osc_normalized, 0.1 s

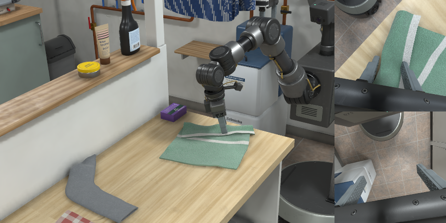R 312 51 207, 0 0 -100, 0 100 0, 110. L 166 724 23, -15 -19 -97, -54 84 -8, 47. Camera -604 2133 879, 52 -73 -44, -82 -57 -4

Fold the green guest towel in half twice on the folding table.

[0.000, 0.000, 0.000, 0.000, 0.000, 0.000, -1.00, 0.003, -0.011, 0.000, 0.000, 0.000, 0.000, 0.29]
